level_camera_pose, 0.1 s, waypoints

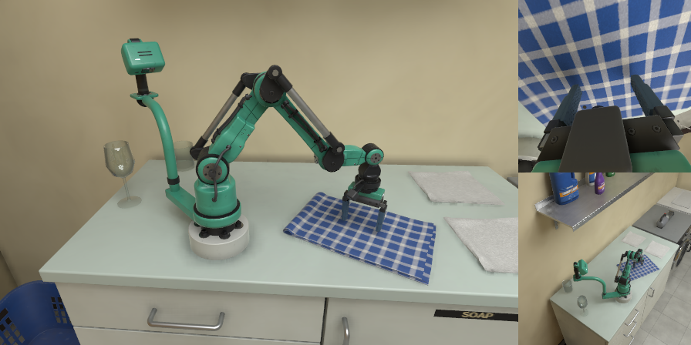R 247 453 643, 0 100 0, 83 0 -56, 74. Camera 484, -1 44 90, 100 2 0
R562613411500600500583500444074

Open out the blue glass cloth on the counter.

R567606407500600500583500444064
